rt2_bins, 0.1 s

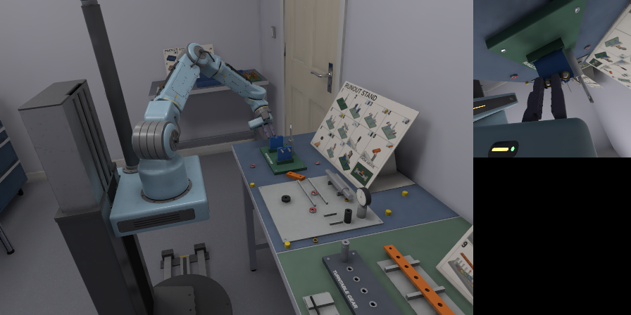R 506 277 76, 17 -68 -71, 97 -3 26, 13. Base. Camera 165 -891 611, 13 88 -46, 98 -19 -8

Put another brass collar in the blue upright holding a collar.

0 128 126 128 128 128 128 234 128 128 128
